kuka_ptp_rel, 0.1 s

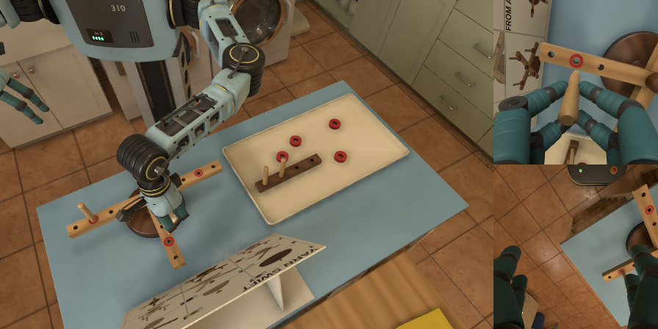R joints 92 43 -64 110 -78 115 160, 411 -158 1106, 0 0 -100, 0 100 0, 112, tips 19 -66 131, 19 66 131, -19 66 131, -19 -66 131. L joints 91 33 -85 68 85 -95 81, 589 215 982, 3 4 -100, -70 -71 -5, 7, tips 19 9 130, 19 -14 131, -19 -5 130, -19 5 130. Torso joints 683. Base. Camera 903 401 1689, -55 -3 -83, -6 100 1

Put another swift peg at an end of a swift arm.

L: PTP_REL {A1 -0.39, A2 -0.34, A3 -0.20, A4 -0.40, A5 -0.18, A6 0.52, A7 -0.04}
L: GRIP(0.0)
